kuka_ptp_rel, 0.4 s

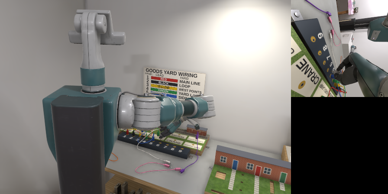R joints 78 47 -104 53 -32 93 0, 545 -244 79, 25 66 -71, -93 36 0, 1, tips 17 35 125, 16 57 126, 7 45 63, -10 43 56, -22 41 51. Torso joints 728. Camera -616 -199 675, 95 4 -30, 5 -100 2

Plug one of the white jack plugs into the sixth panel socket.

GRIP(0.4)
SET_thumb({thumb_x 0.9, thumb_y 2.0, thumb_z -1.0})
SET_index({index_x 0.7, index_y -2.2, index_z -0.2})
